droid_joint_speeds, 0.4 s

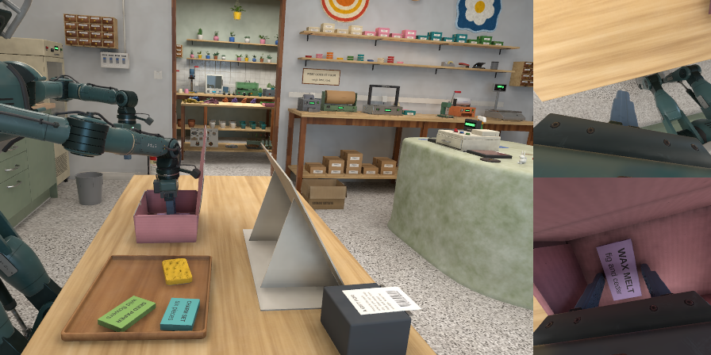R joints 79 0 -99 60 81 -75 62, 523 37 819, 7 0 -100, 0 -100 0, 64. L joints 85 88 -89 121 93 -84 6, 344 371 932, 0 -10 -100, -44 -89 9, 0. Torso joints 385. Base. Camera 595 -1142 1244, 18 95 -24, 98 -17 5

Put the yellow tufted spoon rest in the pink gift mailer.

[0.10, 0.06, 0.07, 0.13, 0.04, -0.11, 0.04, 0.43, 0.00, 0.00, 0.00, 0.00, 0.00, 0.00, 0.00, 1.00, 0.000, 0.000, 0.000, 0.000]
